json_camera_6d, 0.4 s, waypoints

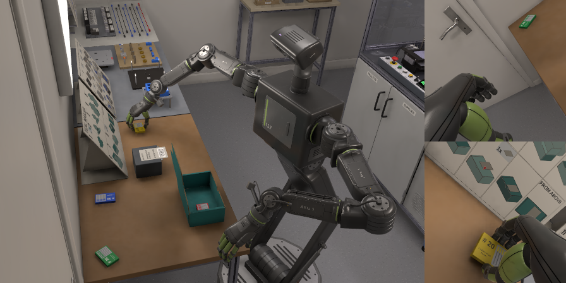R -352 -70 2173, -4 80 60, -94 18 -31, 42, tips 16 20 124, 21 78 125, 4 78 125, -13 78 121, -27 75 109. L 74 341 1431, -2 80 60, 92 -22 33, 72, tips 15 -3 125, 21 -90 125, 4 -90 125, -12 -91 122, -27 -93 108. Base. Camera 1278, 4 -80 -60
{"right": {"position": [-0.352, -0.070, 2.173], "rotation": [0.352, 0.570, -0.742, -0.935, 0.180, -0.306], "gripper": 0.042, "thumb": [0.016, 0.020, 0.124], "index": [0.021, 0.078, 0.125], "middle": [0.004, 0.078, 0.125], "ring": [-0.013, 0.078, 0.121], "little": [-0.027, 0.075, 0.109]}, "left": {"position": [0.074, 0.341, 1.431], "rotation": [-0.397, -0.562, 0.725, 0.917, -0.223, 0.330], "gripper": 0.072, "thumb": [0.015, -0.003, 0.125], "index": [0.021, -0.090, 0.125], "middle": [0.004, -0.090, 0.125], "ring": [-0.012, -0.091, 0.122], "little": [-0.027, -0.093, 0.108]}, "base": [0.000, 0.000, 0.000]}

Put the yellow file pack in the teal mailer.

{"right": {"position": [-0.339, -0.129, 2.121], "rotation": [0.383, 0.564, -0.732, -0.923, 0.199, -0.329], "gripper": 0.028, "thumb": [0.016, 0.039, 0.120], "index": [0.021, 0.068, 0.123], "middle": [0.004, 0.070, 0.124], "ring": [-0.013, 0.076, 0.121], "little": [-0.028, 0.075, 0.109]}, "left": {"position": [0.074, 0.341, 1.431], "rotation": [-0.397, -0.562, 0.725, 0.917, -0.222, 0.330], "gripper": 0.072, "thumb": [0.015, -0.003, 0.125], "index": [0.021, -0.091, 0.125], "middle": [0.004, -0.090, 0.125], "ring": [-0.012, -0.091, 0.122], "little": [-0.027, -0.093, 0.108]}, "base": [0.000, 0.000, 0.000]}
